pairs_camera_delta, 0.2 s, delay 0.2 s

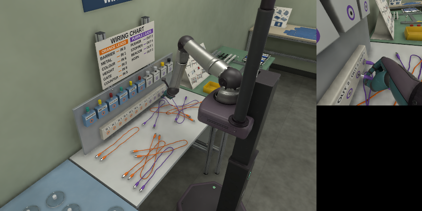R 35 -67 1801, -59 45 67, 56 -36 75, 2, tips 17 36 124, 16 60 126, 7 45 63, -10 43 55, -22 42 51. Base. Camera 1055, 0 -82 -58

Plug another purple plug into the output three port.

position x=-4 y=-3 z=+1 rotation rx=+0.1 ry=+0.0 rz=+0.0 grip=-2 thumb thumb_x=+2 thumb_y=+18 thumb_z=-7 index index_x=+3 index_y=-19 index_z=-6 middle middle_x=+0 middle_y=+0 middle_z=+0 ring ring_x=+0 ring_y=+0 ring_z=+0 little little_x=+0 little_y=+0 little_z=+0 | base forward=+0 left=+0 turn_left=+0.0
